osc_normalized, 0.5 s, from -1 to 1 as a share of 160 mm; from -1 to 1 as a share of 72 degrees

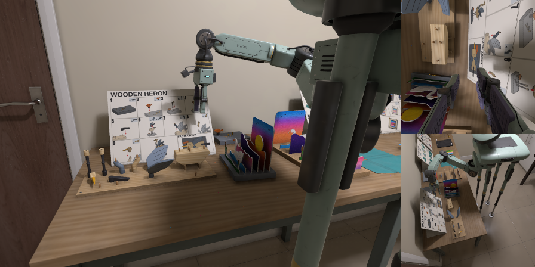R 645 233 208, -1 6 -100, 99 12 0, 31. Base. Camera -156 398 364, 93 -19 -31, -20 -98 1

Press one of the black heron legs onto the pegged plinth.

[-0.260, 0.652, 0.037, -0.023, -0.005, -0.012, 0.48, 0.000, 0.000, 0.000]
